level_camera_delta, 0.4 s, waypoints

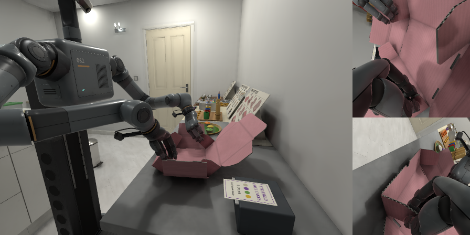R -40 295 526, 38 91 -16, 16 10 98, 0, tips 17 42 121, 24 57 124, 6 56 123, -13 53 121. L 109 304 739, 56 83 -2, 18 -10 98, 0, tips 17 -38 123, 24 -52 125, 6 -51 124, -14 -43 56. Base. Camera 362, -1 25 97, 100 2 0

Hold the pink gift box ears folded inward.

R511506498502502516500t503520491i499485494m500493497r500500500 L500508501501500502500t506473487i498519490m500505498r500500500 B500500500
